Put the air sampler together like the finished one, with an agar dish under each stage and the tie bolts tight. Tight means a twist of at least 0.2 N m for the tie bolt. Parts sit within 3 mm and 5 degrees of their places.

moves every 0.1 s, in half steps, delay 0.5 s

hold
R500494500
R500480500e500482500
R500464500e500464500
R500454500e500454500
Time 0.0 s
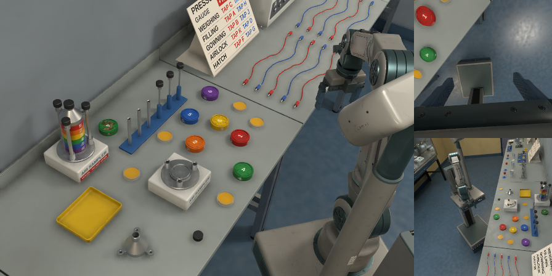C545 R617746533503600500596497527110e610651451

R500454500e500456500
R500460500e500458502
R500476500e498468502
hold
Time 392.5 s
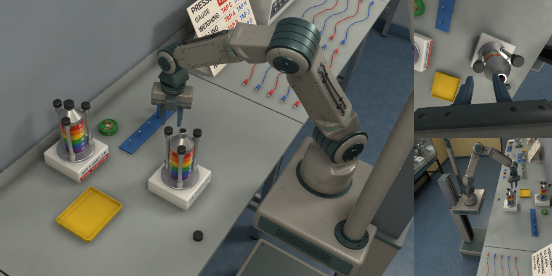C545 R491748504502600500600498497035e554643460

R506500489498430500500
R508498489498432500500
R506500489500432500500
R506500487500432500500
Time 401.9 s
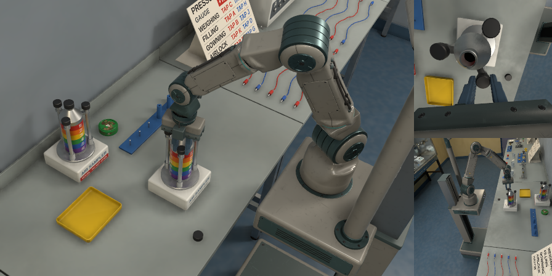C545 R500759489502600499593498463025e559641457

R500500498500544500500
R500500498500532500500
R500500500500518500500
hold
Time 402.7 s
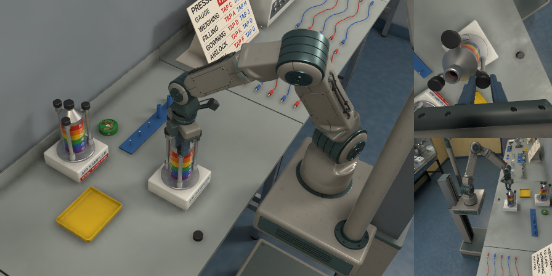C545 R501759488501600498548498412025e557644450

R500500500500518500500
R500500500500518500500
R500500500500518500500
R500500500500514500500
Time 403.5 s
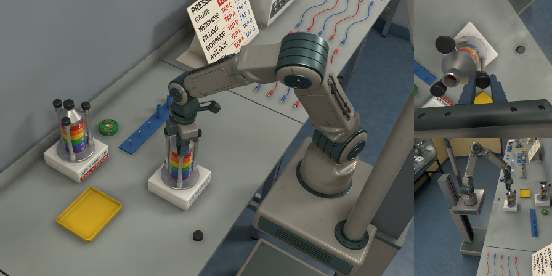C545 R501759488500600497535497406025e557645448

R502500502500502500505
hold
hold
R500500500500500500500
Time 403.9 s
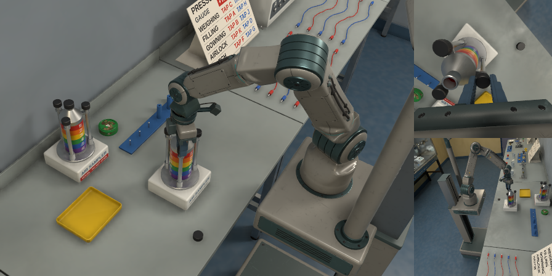C545 R501759488500600497528497404025e557645447

R500496500500492500500
R500490500500482500500
R500486500500470500500
R500484500500462500505
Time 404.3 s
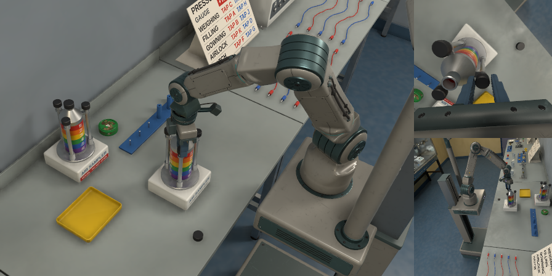C545 R501759488500600497527497404030e557645447

R500480500500454500500
R500476500500448500500
R500474500500444500500
R500476500500444500500
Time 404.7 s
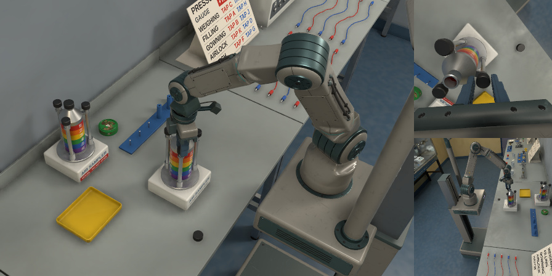C545 R501758488500600497533497406030e557644448

R500476502500444500500
R503478504500446500500
R505482505500444500500
R506488509500444500500
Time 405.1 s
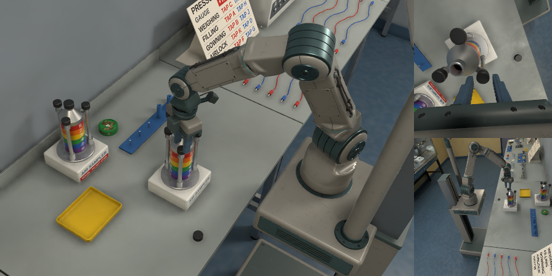C545 R501754488501600498562498421035e561641452

R509494515500444500500
R511498518500444498500
R511500518500444498500
R511500518500444500500
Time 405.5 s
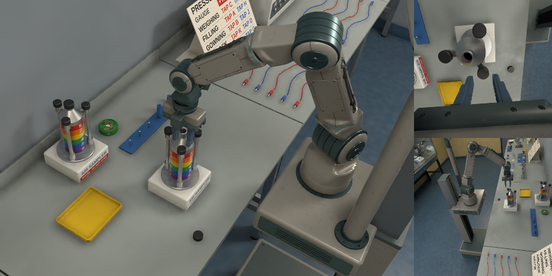C545 R501749489502600498588498453035e565638457

R513500518500444500500
R513500518500444500500
R511500518500444500500e504496512
R511500518500444500500
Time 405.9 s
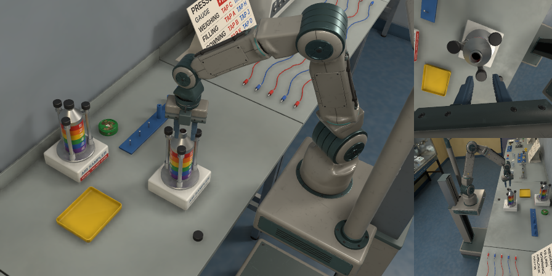C545 R502748492503600499600497493035e567636462

R511500518500442500500
R511500518500444500500
R511500518500444500500
R511500518500444500500
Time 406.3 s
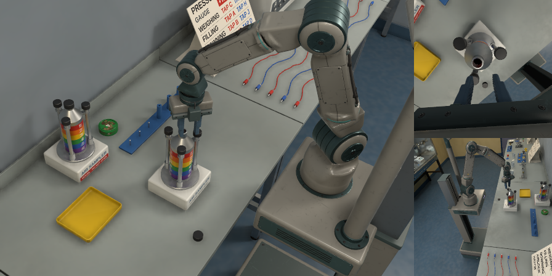C545 R504748496503600500594497534035e569635467

R513500518500444500500
R511500518500444500500
R511500518500444500500
R511500518500442500500
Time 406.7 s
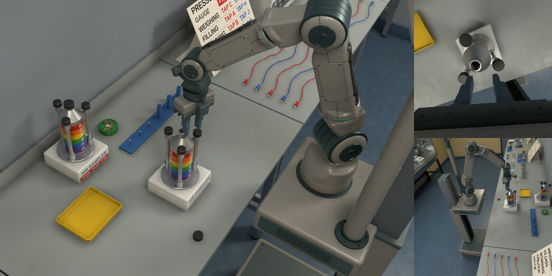C545 R506748499502600501572497570035e570634470

R509504517500442500500
R508510513500444500500
R503518506500444500500
R500524502500444500500
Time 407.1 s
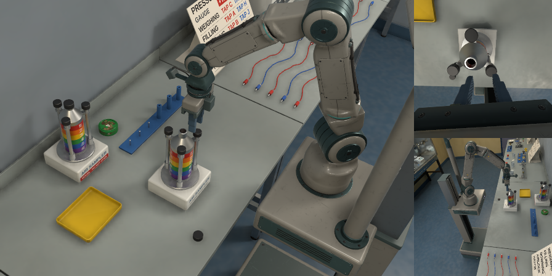C545 R508748502501600502537498593035e572633473

R500526500502446500500
R500524500502448500500
R500522500500452500500
R500520502500458500500e486508502
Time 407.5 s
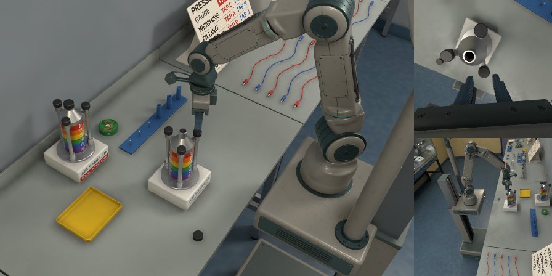C545 R510749505500600502496498600035e573633476

R500516500500466500500
R502514498500472500500
R502510500500478500500
R500508502500484500500
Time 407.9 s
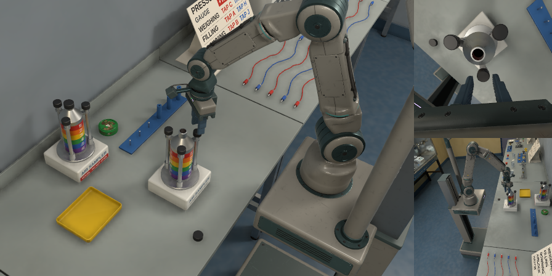C545 R510754505499600503457497590035e570634478

R500504500500490500500
hold
hold
hold
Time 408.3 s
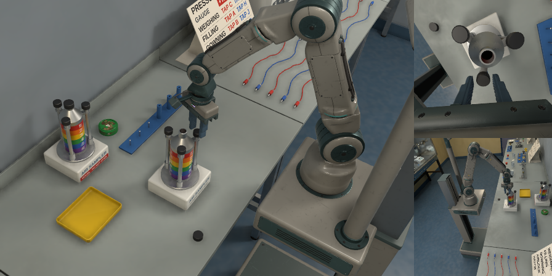C545 R510758505499600503434497575035e567635479

R498502500500500500495
R498502502
R498504502
hold
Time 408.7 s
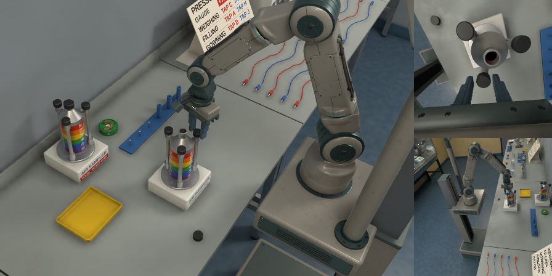C545 R510759505499600502428497569035e567636479

hold
R500500500500500500470
hold
hold
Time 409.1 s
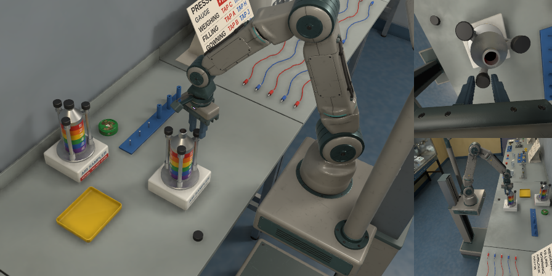C545 R510759505499600502428497569030e566636479

hold
hold
hold
R500500502500502500500
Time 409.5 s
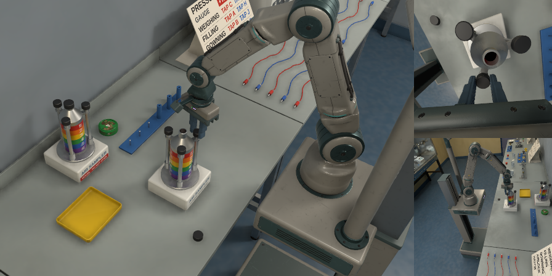C545 R510759505499600502428498569025e566636479

R500500502500508500500
R500500500500516500500
R500500500500524500500
R500500500500530500500
R500500500500532500500
R500500500500534500500
R500500502500534500500
R500500500500534500500
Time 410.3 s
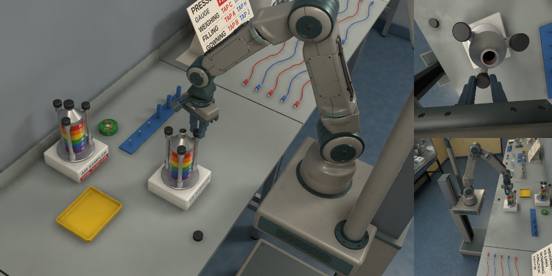C545 R510759505499600502433498574025e566636479

R498500500500534500500
R500500500500532500500
R500500500500526500500
R500500502500520500500
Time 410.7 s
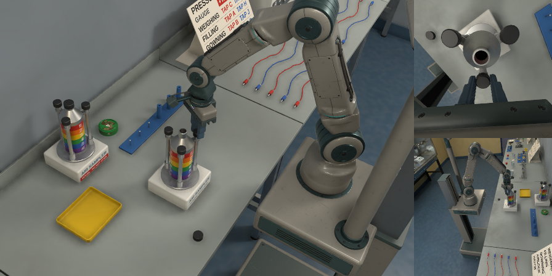C545 R510759505500600503452498588025e566636478

R500500502500512500500
hold
hold
R500500500500504500500
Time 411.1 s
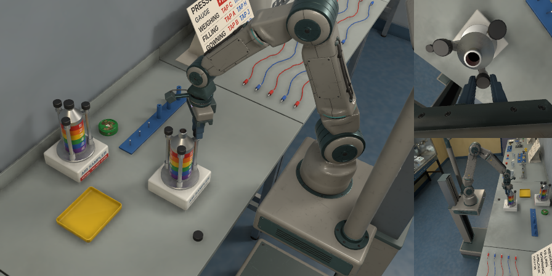C545 R510759505500600503473497596025e565636477

R500500500500508500500
R500500500500514500500
R500500500500518500500
R500500500500518500500
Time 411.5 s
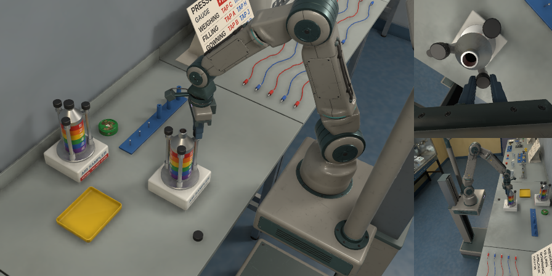C545 R510759505500600503479498598025e565636477

R500500500500518500500
R500500500500516500500
R500500500500512500500
hold
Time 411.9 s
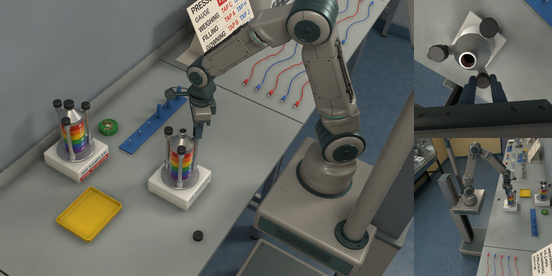C545 R510759505501600503486498599025e565636477

R500500500500504500500
hold
hold
R500500500500502500515
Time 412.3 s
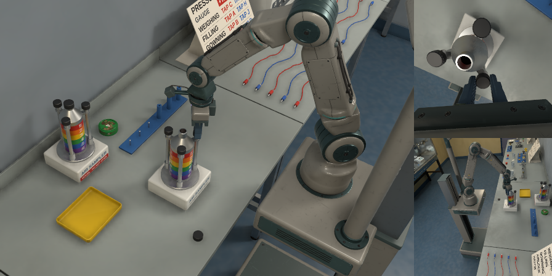C545 R510759506501600503496497600025e565636476

R500500500500502500505
hold
hold
R500496502
R500490502
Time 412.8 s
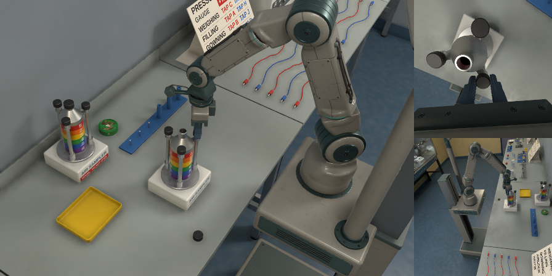C545 R510759506501600503498497600025e565636476

R500480500500502500500
R502470500500504500500
R502460498500506500506
R501452494500508500500
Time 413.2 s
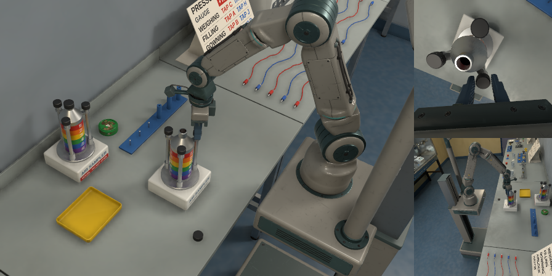C545 R509759506501600503499497600030e565636476

R502454477500510500500
R503466455500514500500
R506482436500518500506
R506492428500518500500
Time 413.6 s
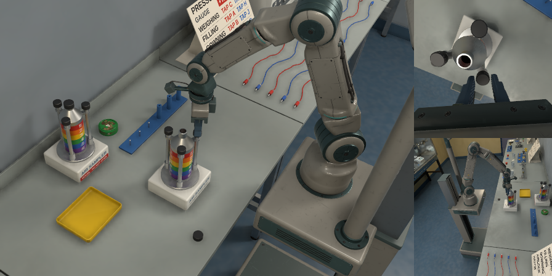C545 R510756506501600503500497600030e567635476

R510500423500518500503
R509502421500518500500
R508510424500520500500
R507524430498518500500e492502475
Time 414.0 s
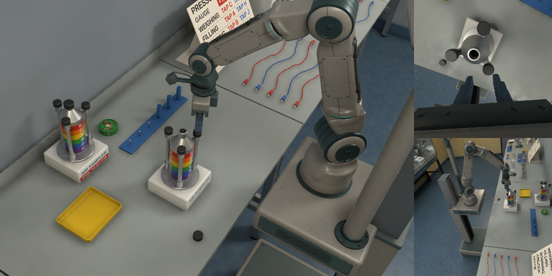C545 R510747501501600503508497600036e575632474

R504542437498516498500
R503558443500516500500
R502566449500516500504
R504566451498514500500
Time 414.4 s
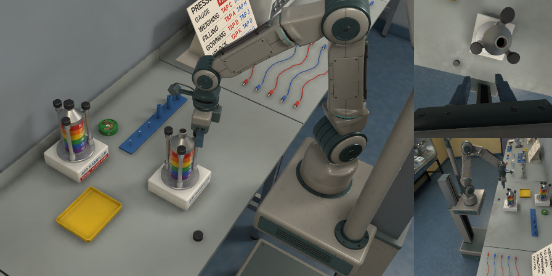C545 R512746485501600503521497598045e581631471

R504566453498514500497
R504566451500514500500
R506566450500514500500
R504568453500514500500
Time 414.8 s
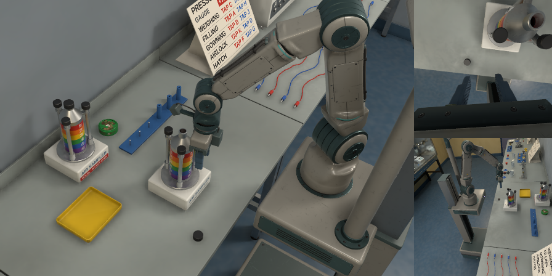C545 R513754471502600503534497594045e576632465

R504572461498512500500
R502578473498508502500
R502582486500504502500
R501580496
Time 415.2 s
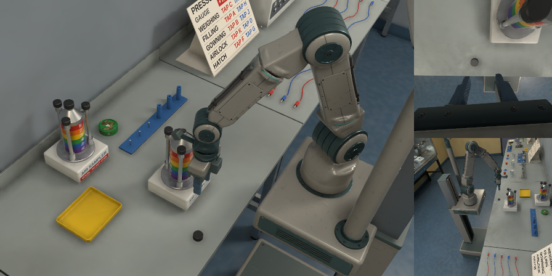C545 R514769461502600502544497590046e566637457

R500574500
R500566500
R500560500
R500552500
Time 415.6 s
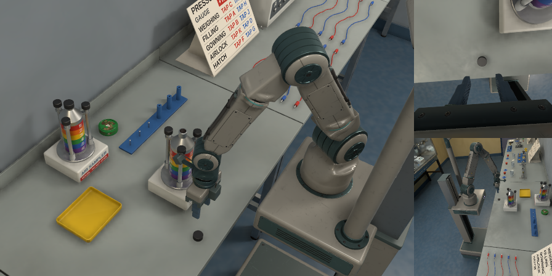C545 R514784453502600502552497586046e554645450

R498544500
R500538500
R502530500
R500520500
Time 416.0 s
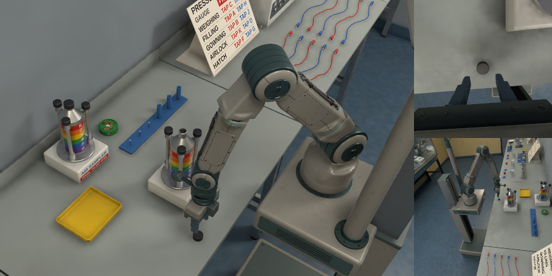C545 R515800452502600502552497585046e541656450

R498514500
R500514500
R500510500
R500504500
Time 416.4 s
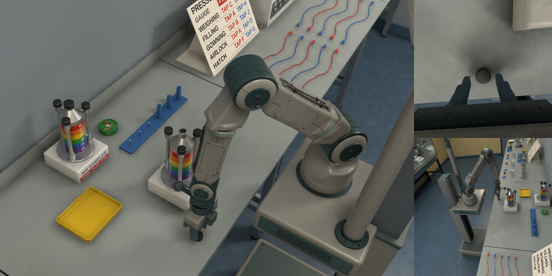C545 R514811452502600502552497585046e533664452

hold
hold
R501500504500500500491
R501500504500500500460
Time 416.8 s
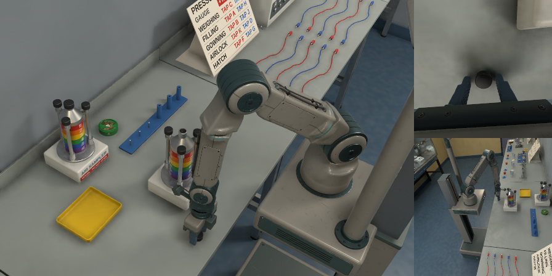C545 R514815452502600502552497585046e530667452

R500500502500500500464
hold
hold
hold
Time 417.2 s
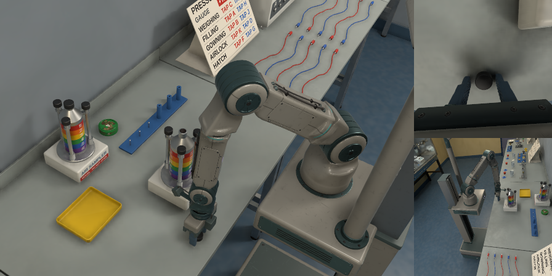C545 R514815452502600502552497585045e529668452

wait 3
R500492502
R500482502
R500472500
R500464498
R500454500
R502442500
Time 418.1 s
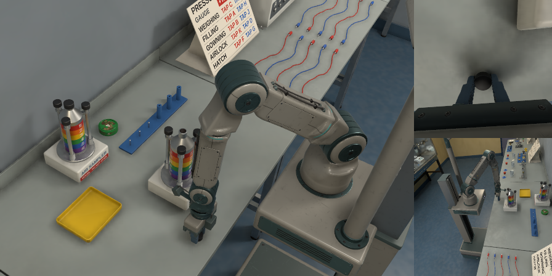C545 R514815452502600502552497585030e529668453

R502428500
R500418500
R500412502
R501410506
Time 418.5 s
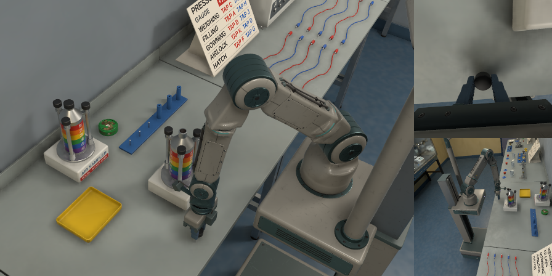C545 R514809452502600502552497585030e533663452

R497410517
R492414528
R486420539
R485424545
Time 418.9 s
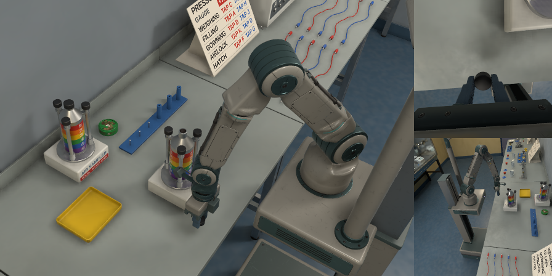C545 R514793452502600502552498585030e545652450

R483426547
R484424549
R484422549
R486424549
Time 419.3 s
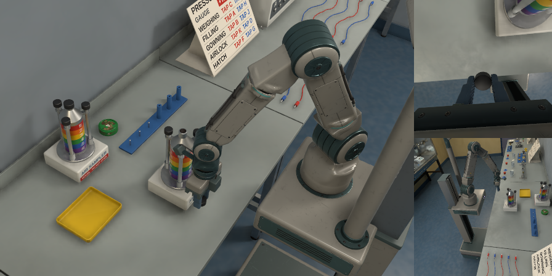C545 R513774457502600502552498585030e561641453

R483432556
R478444562
R477466567e493502509
R477486569
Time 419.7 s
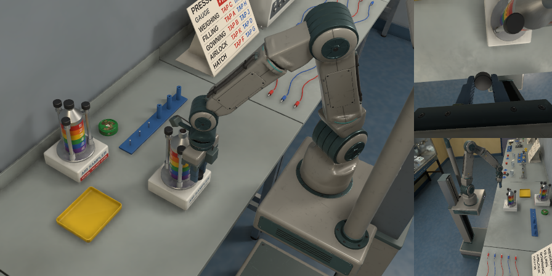C545 R510757467502600502552498585030e571635461

R478496566
R480500562
R483502556500500500500
R486504549
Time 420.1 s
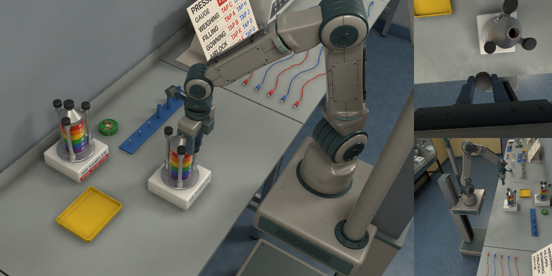C545 R506744479502600502552498585030e577632467

R488508540
R491512530
R493514517
R495514509
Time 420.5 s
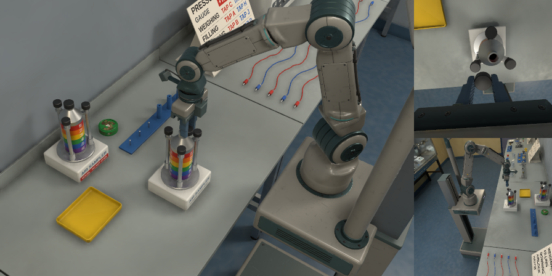C545 R502743493502600502552497585030e572633468

R499514504
R502514502
hold
hold
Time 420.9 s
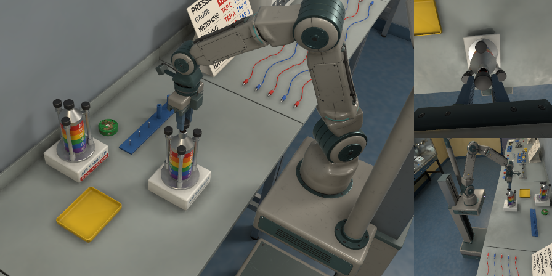C545 R499745500502600502552497585030e567635470

hold
hold
R498504498
R497506496
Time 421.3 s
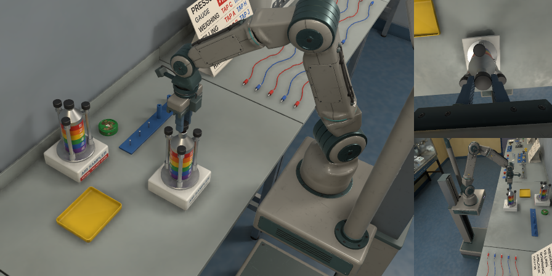C545 R499748501502600502552497585030e565636470

R499508496
R500508498
R500508500
R500506500
R500504500
